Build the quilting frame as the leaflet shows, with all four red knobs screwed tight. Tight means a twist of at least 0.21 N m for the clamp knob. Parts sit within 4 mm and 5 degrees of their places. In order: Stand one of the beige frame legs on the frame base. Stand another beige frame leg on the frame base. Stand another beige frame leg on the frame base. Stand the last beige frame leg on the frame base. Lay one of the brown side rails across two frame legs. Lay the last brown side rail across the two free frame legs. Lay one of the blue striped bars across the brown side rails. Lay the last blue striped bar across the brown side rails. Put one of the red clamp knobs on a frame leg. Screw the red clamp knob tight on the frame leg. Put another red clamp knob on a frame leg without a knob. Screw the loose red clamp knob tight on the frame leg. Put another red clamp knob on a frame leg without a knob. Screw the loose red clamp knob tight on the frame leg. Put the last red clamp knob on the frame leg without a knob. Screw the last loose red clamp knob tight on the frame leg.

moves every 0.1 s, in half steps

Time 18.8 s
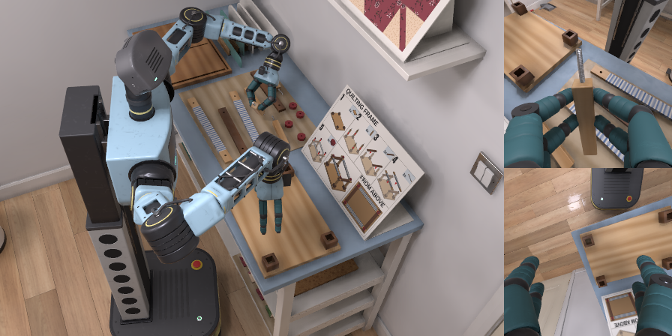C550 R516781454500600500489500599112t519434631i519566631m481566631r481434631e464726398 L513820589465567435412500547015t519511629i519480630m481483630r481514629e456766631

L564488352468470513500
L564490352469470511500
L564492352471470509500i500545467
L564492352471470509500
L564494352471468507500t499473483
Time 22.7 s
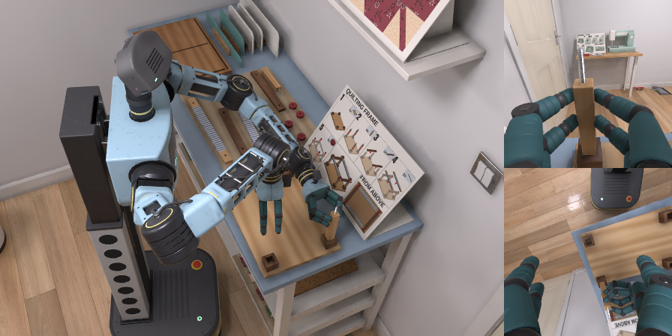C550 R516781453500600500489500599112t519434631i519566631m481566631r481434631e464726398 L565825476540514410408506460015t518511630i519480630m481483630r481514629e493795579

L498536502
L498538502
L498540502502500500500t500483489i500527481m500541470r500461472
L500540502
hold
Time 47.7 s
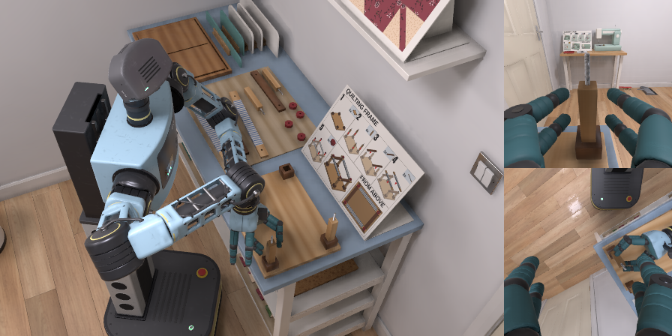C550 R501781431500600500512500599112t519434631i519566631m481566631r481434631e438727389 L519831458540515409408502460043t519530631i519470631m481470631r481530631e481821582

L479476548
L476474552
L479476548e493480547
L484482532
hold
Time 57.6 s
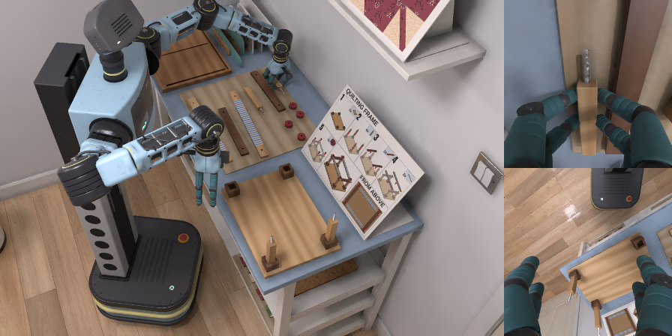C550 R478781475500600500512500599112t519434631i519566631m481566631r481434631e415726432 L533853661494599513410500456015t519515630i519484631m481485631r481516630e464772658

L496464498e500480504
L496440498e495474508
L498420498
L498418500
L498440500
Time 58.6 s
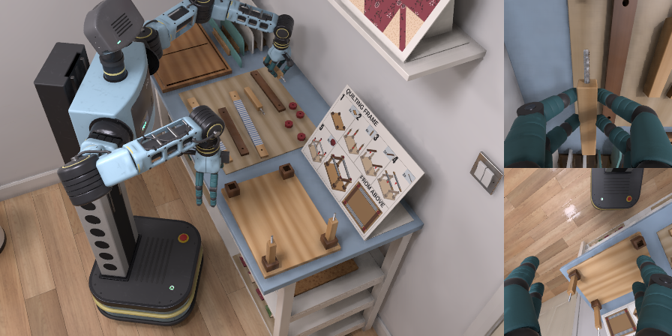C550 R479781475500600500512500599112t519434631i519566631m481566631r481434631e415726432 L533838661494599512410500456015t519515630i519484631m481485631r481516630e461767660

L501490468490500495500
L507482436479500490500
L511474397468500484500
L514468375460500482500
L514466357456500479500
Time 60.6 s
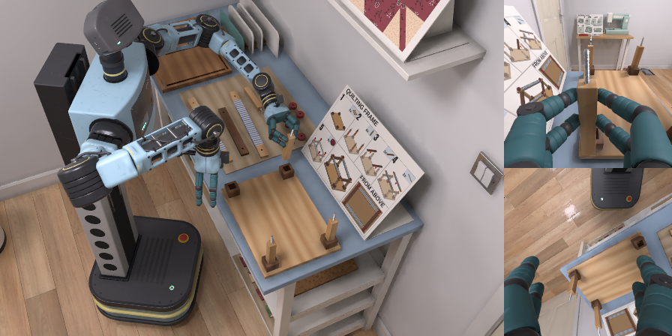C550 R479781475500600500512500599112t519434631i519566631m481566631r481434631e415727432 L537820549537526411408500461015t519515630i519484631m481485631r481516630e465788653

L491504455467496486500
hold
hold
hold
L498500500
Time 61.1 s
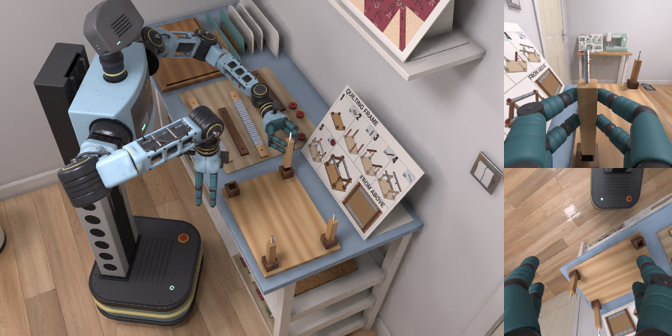C550 R478781475500600500512500599112t519434631i519566631m481566631r481434631e415727432 L537820545540515409408499460015t519515630i519484631m481485631r481516630e462800649

hold
L498502500500500498500
L498508502500500496500
L496514504
L496518504500500496500
L496522502e489524489
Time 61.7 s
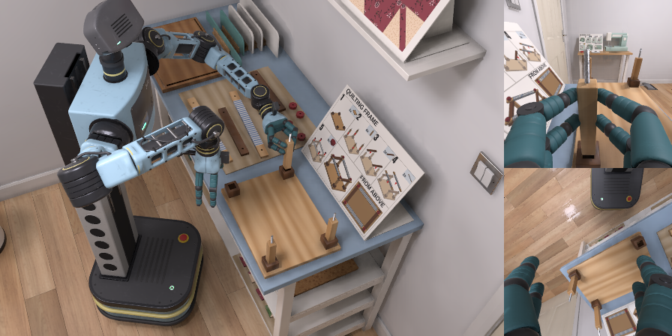C550 R478781475500600500512500599112t519434631i519566631m481566631r481434631e415727432 L536822545540514409408501460015t519515630i519484631m481485631r481516630e461802648

L498526500
L498530500502500498500
L498536502
L498536502
L498534502
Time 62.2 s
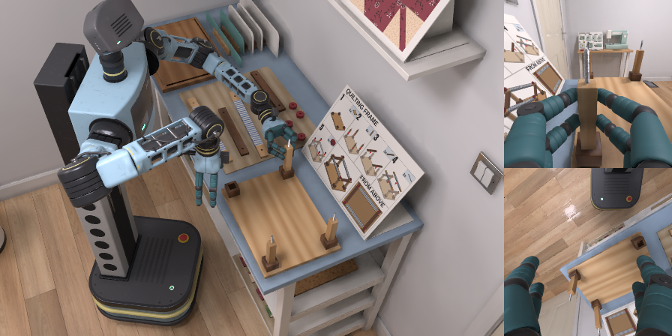C550 R478781475500600500512500599112t519434631i519566631m481566631r481434631e415727432 L536829545540515409408503460015t519515630i519484631m481485631r481516630e458807646

L498526500
L498516502
hold
hold
hold
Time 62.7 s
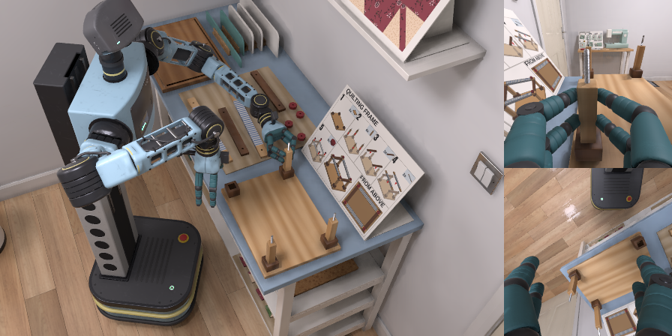C550 R478781475500600500512500599112t519434631i519566631m481566631r481434631e415727432 L536832545540514410408503460015t519515630i519484631m481485631r481516630e457809644

hold
L498500502t500485493i500527486m500526486r500475487
L497498506t499500500i500501500m500499500r500499500
L490492517t500502500i500498500m500498500r500502500
L484484534t500504500i500496500m500496500r500504500
L479474562508500503500t500510500i500490500m500489500r500510500
L479470586517500508500t500514500i500487499m500487500r500513500
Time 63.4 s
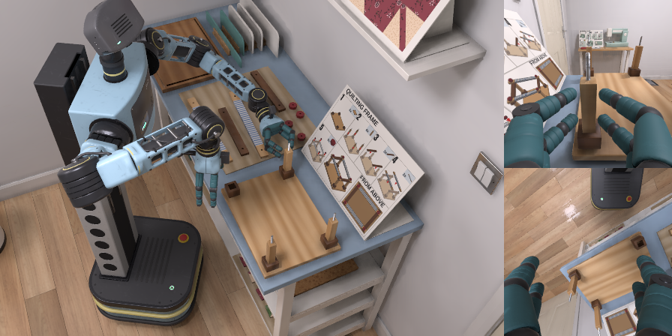C550 R479781475500600500512500599112t519434631i519566631m481566631r481434631e415727432 L534830552540517410409503460030t518523630i519477631m481477631r481523631e455807649

L480476610540500518500t500510501i500490500m500490500r500510500
L484488627561500529500i500495500r500505500
L484504645578496539500i500499500
L481516657588494544500
L472522662592492544500
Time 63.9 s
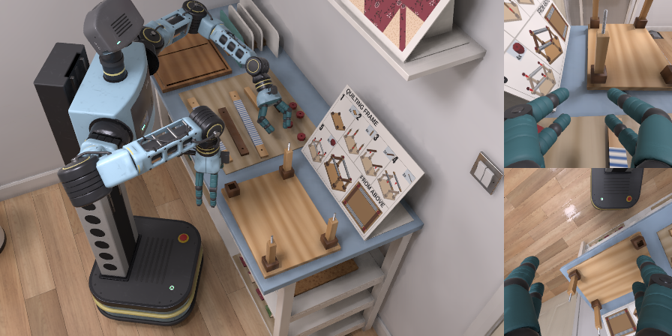C550 R479781475500600500512500599112t519434631i519566631m481566631r481434631e415727432 L530830576533558425408501460044t518530631i519470631m481470631r481530631e453780663

L466522661590494542500
L459520656586496540500
L455518650580496537500
L453516640573496534500
L454514628565498531500
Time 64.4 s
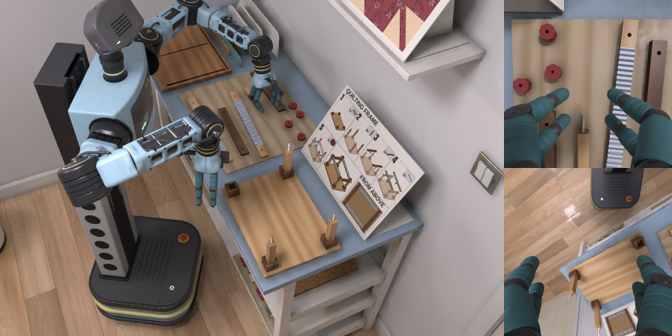C550 R479781475500600500512500599112t519434631i519566631m481566631r481434631e415727432 L521836612511597477410500457044t518530631i519470631m481470631r481530631e451773666

L457512614557498528500
L461512602552498526500
L467510585544498521500
L473506565536500516500
L484502540523500511500
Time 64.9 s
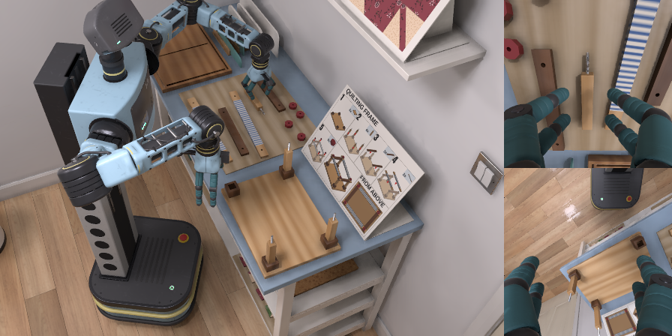C550 R478781475500600500512500599112t519434631i519566631m481566631r481434631e415727432 L513838631496600509410500457044t518530631i519470631m481470631r481530631e450773666

L492500519513500505500
hold
hold
hold
L498518500t500495500i500505500m500505500r500495500
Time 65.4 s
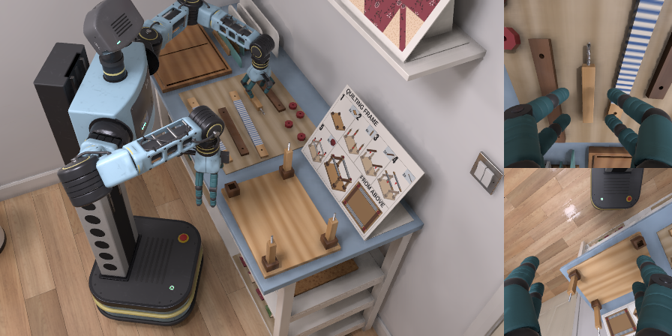C550 R478781475500600500512500599112t519434631i519566631m481566631r481434631e415727432 L513838633494599513410500456044t518530631i519470631m481470631r481530631e451773666

L498540500e504502498
L498562500t500495500m500505500
L498568500t500497499i500505499m500505499r500496499
L498564500t500488497i500518495m500518495r500482495
L498552500t500495499i500507499m500508499r500493499
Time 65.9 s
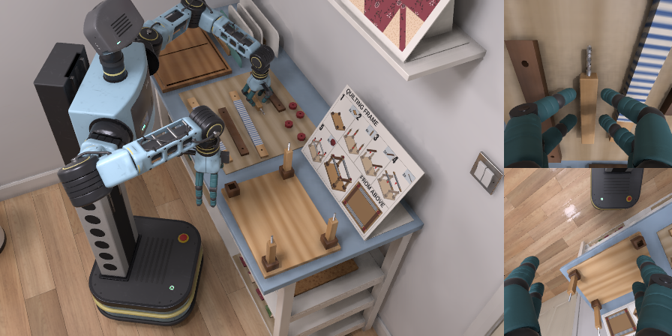C550 R479781475500600500512500599112t519434631i519566631m481566631r481434631e415727432 L513851633494599513410500456021t518520630i519482629m481482629r481518629e453775665

L498532500t500488497i500516495m500517495r500484495
Lt500505502i500492503m500492503r500508503
Lt500507502i500491502m500491502r500508503
Lt500499500i500503500m500504499r500497500
Lt500482493i500527488m500527488r500474489
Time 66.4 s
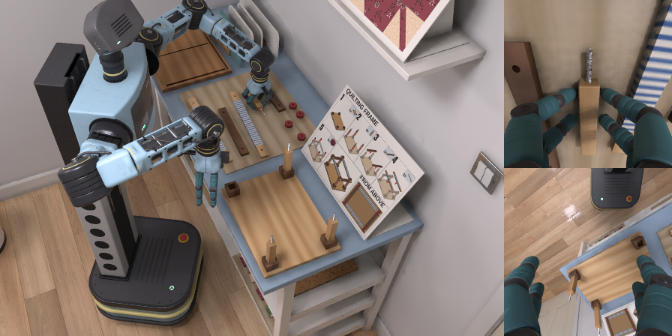C550 R479781475500600500512500599112t519434631i519566631m481566631r481434631e415727432 L513854633494599513410500457024t518520631i519480630m481481630r481520631e454776664

Lt500469485i500543474m500543474r500458474
Lt500499500i500502500m500502500r500496499
Lt500487495i500520491m500520491r500478490
Lt500476488i500535478m500536477r500463476
Lt500471483i500542469m500542468r500457468
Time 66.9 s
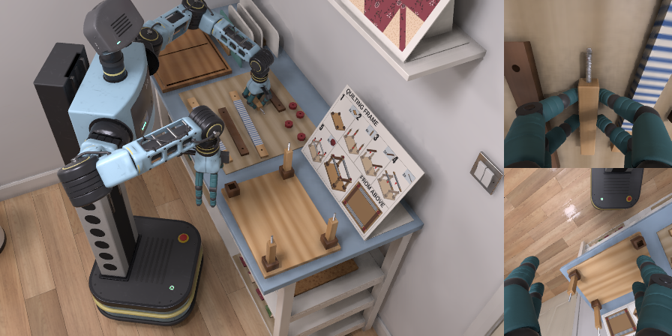C550 R478781475500600500512500599112t519434631i519566631m481566631r481434631e415727432 L513854633494599513410500457016t518516629i519484630m481484630r481516630e453776664

Lt500472484r500458469
hold
hold
L498496498
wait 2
L498494500
L498488500
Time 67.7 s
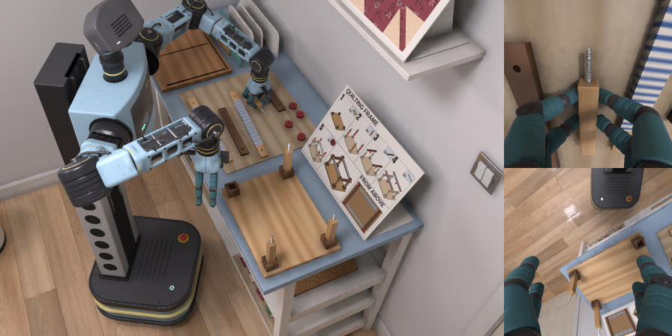C550 R478781475500600500512500599112t519434631i519566631m481566631r481434631e415727432 L513853633494599513410500457015t518516629i519485630m481485630r481516630e453776664

L498464500
L498440500
L498422500
L498420500
L498442500
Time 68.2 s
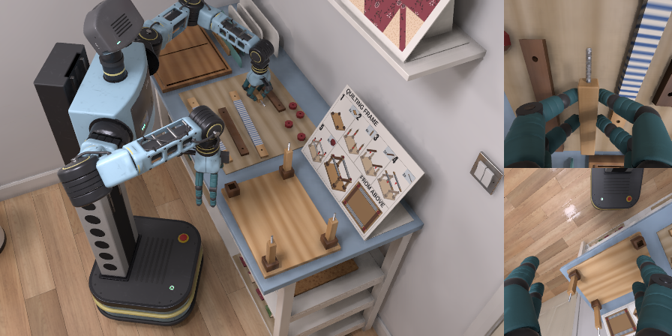C550 R478781475500600500512500599112t519434631i519566631m481566631r481434631e415727432 L513842633495599512410501457015t518516629i519485630m481485630r481516630e451773666

hold
hold
hold
L498498500
hold
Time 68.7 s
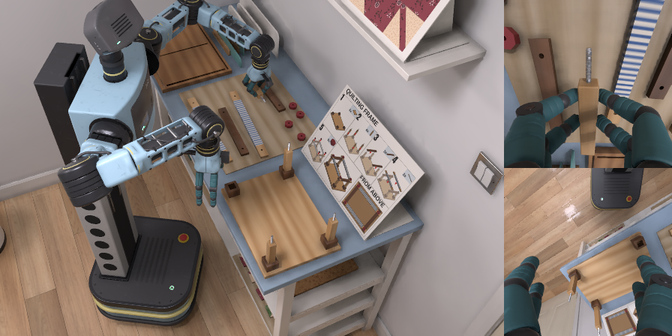C550 R479781475500600500512500599112t519434631i519566631m481566631r481434631e415727432 L513838633494599512410500457015t518516629i519485630m481485630r481516630e451772666

L496492481494500497500
L495486449483500492500
L494476409469500487500
L489468376458500481500
L486462354452502477500t500473486m500542468
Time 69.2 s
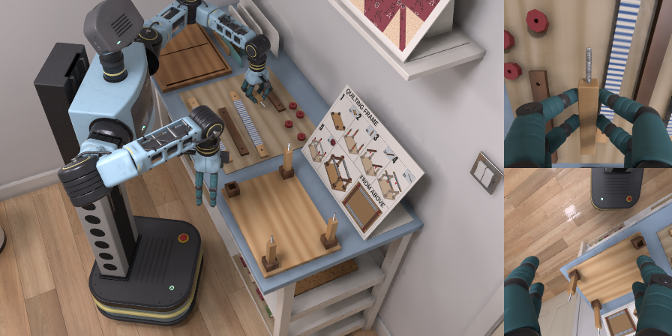C550 R478781475500600500512500599112t519434631i519566631m481566631r481434631e415727432 L512835618502600496410500457015t518516629i519485630m481485630r481516630e450772666

L483462345448502476500
L479462339446502476500e500494502
L475464338444502476500
L471464338445502474500
L467468339442502476500
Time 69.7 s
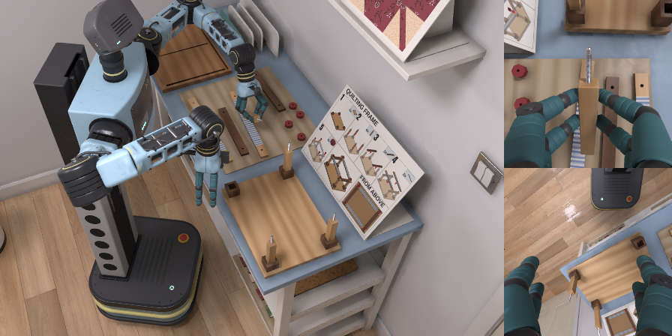C550 R478781475500600500512500599112t519434631i519566631m481566631r481434631e415727432 L508827583519590460409501458015t518516629i519485630m481485630r481516630e451772666

L463470339440502475500
L459472341439502473500
L455474340437502471500
L451478342435502471500
L445484345431504470500
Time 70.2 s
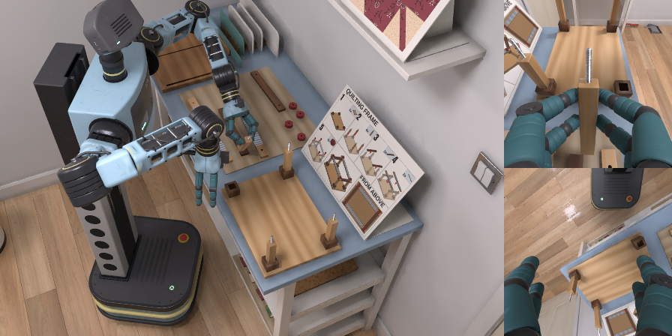C550 R478781475500600500512500599112t519434631i519566631m481566631r481434631e415727432 L501822549534560427409501458015t518516629i519485630m481485630r481516630e456779662

L438488350427504470500
L438494370429504470500
L445498399438504475500
L461502435456500481500
L477502467475500489500
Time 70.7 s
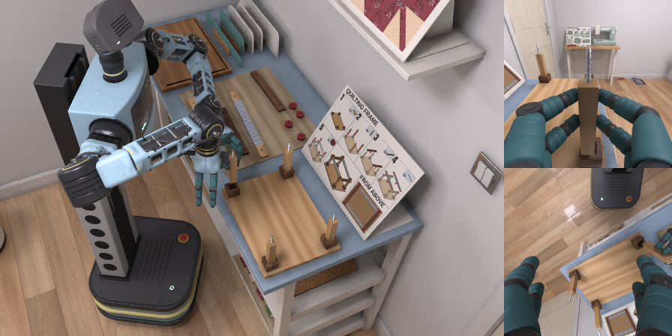C550 R478781474500600500512500599112t519434631i519566631m481566631r481434631e415727432 L492820527538520410408500461015t518516629i519485630m481485630r481516630e452807651

hold
hold
L498500502
hold
hold
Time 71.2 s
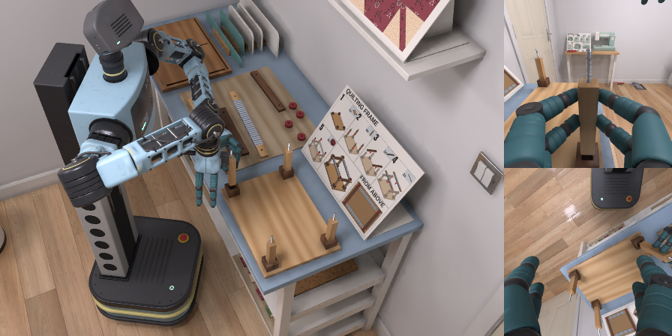C550 R479781475500600500512500599112t519434631i519566631m481566631r481434631e415727432 L491820525539515409408500460015t518516629i519485630m481485630r481516630e449811649

L498506500
L498512500
L498518500
L498520502
L498524502
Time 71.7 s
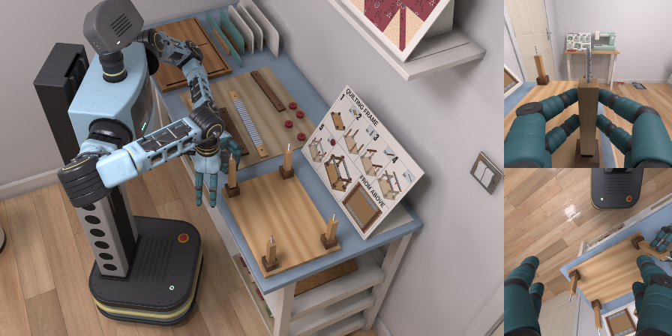C550 R478781475500600500512500599112t519434631i519566631m481566631r481434631e415727432 L490823525539515409408500460015t518516629i519485630m481485630r481516630e448812649

L498528502
L498532502
L498536500
L498536502t500474487m500542467
L498532502
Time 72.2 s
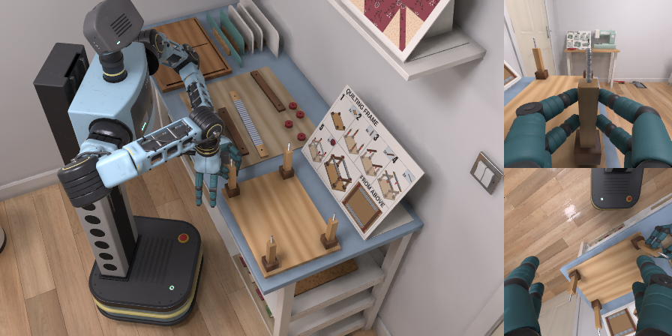C550 R478781475500600500512500599112t519434631i519566631m481566631r481434631e415727432 L491831525539515409408500460015t518516629i519485630m481485630r481516630e444815647

L498520502
L498510502
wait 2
Lt500480491i500534479m500535478r500466480
L495498506t500493498i500513495m500513495r500487495
L490492519t500501500i500499500m500499500r500501500
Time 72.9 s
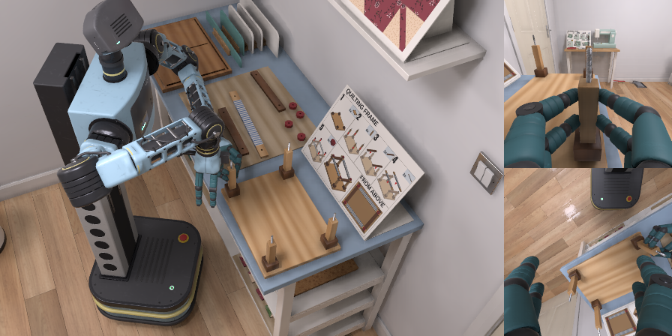C550 R478781474500600500512500599112t519434631i519566631m481566631r481434631e415727432 L490832525539515409408500460016t518516629i519485630m481484630r481516630e443816647

L484484536t500503500i500497500m500497500r500503500
L485472563506500503500t500504500i500495500m500495500r500505500
L493466586515500506500t500512501i500488500m500488500r500512500e510404576
L517470602529500511500i500488501m500489501r500511501
L544480613542498517500t500508501i500491501e550330574
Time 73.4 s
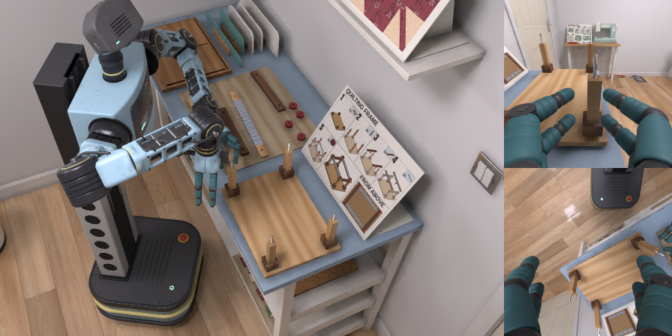C550 R478781475500600500512500599112t519434631i519566631m481566631r481434631e415727432 L489828538538523411408500460037t518527630i519474630m481474630r481526630e443803659

L561490619550498522500e536334556
L567496622550496522500m500498500
L565500622548496521500
L566502630550498522500m500499500
L565506638550500524500
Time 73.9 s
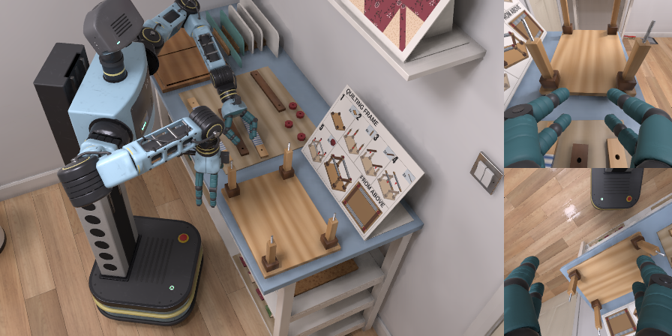C550 R478781475500600500512500599112t519434631i519566631m481566631r481434631e415727432 L503828564535558426409501458044t518530631i519470631m481470631r481530631e446775668

L565510646550502526500
L562512650550500526500
L560516651550500524500
L556518653550498524500
L554520655550498522500
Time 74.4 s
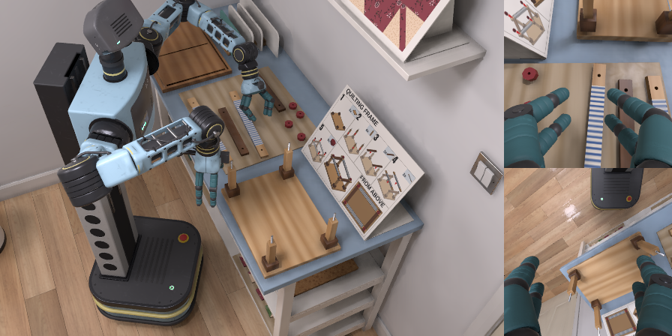C550 R478781475500600500512500599112t519434631i519566631m481566631r481434631e415727432 L515832596522585452409500458044t518530631i519470631m481470631r481530631e444771669

L550522654548498521500
L546522654548498521500
L540524649548498521500
L535522641546498521500e544500481
L529520624542498519500
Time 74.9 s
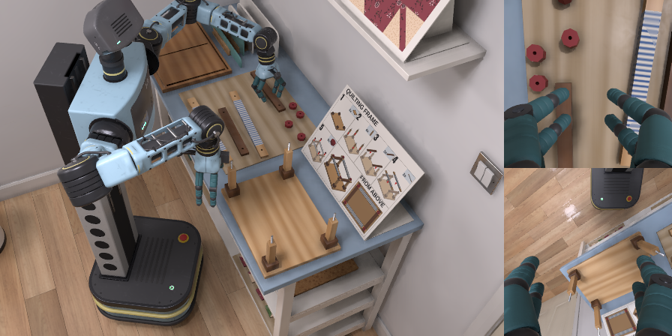C550 R478781475500600500512500599112t519434631i519566631m481566631r481434631e415727432 L525838628508598482410499457044t518530631i519470631m481470631r481530631e450772666

L521516603534500516500
L514512576527500511500
L507506545517500506500
hold
hold
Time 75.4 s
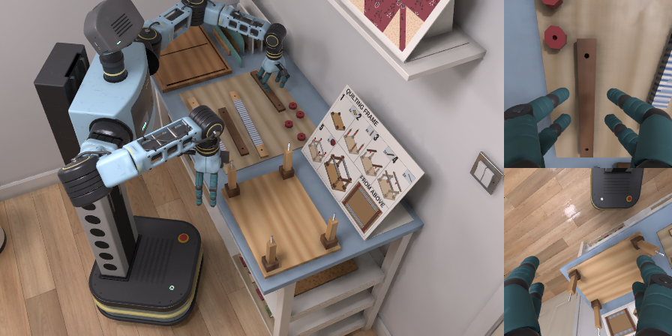C550 R479781475500600500512500599112t519434631i519566631m481566631r481434631e415727432 L528841644500600499410499457044t518530631i519470631m481470631r481530631e455772664

hold
hold
L500518498t500498500i500503500m500503500r500497500
L500536498t500491498i500514497m500514497r500486497
L500558498t500496500i500507499m500506499r500493499
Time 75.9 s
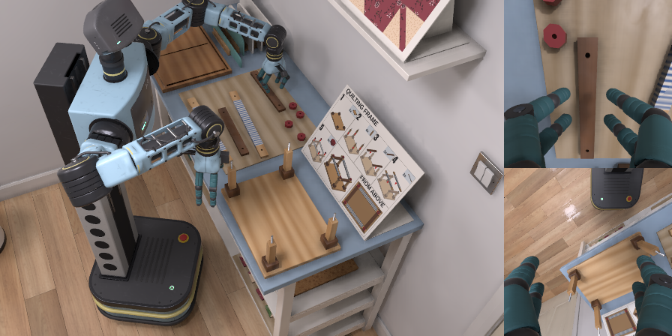C550 R478781475500600500512500599112t519434631i519566631m481566631r481434631e415727432 L528843644500600499410500457038t518527630i519473631m481474631r481526631e455773663

L500564498t500488497i500518495m500517495r500482495
L500560498t500503501i500494501m500494501r500506501
L498550500m500493502
L498530500502500498500t500507502
L498514500
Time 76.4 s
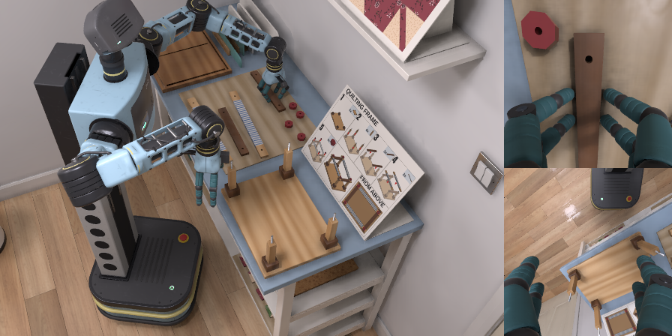C550 R479781475500600500512500599112t519434631i519566631m481566631r481434631e415727432 L528855643500600500410500457035t518526631i519475630m481475631r481525630e458777662

hold
Lt500496500i500504500m500504500r500496500
Lt500496500
Lt500496500m500505500
Lt500495500i500504500m500505500r500496500
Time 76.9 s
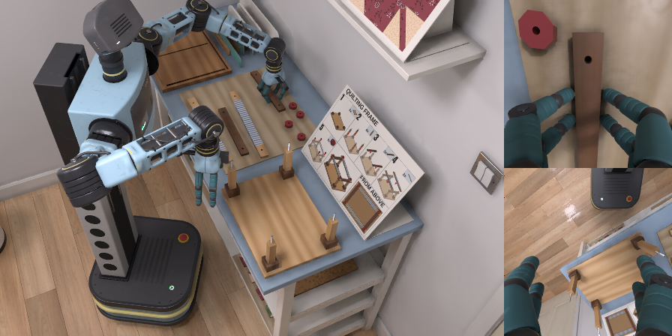C550 R478781475500600500512500599112t519434631i519566631m481566631r481434631e415727432 L528855643500600500410500457032t518525631i519477631m481477631r481523631e458777662

Li500504500m500505500r500496500
Lt500495500m500505500
L498500500t500495500i500499500m500501500r500501500
Lt500494498i500509497m500510497r500491497
Lt500481492i500528487m500529486r500472487
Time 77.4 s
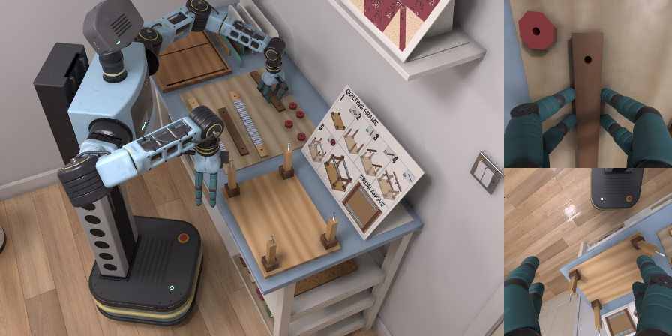C550 R478781475500600500512500599112t519434631i519566631m481566631r481434631e415727432 L528855643500600500410500457026t518521631i519479631m481479631r481521631e457777662

L500496502t500471484i500543473m500543472r500457473
L498488502t500469483i500546469m500546468r500455469
L498462500
L496432500i500545468m500546467r500456470
L498398498
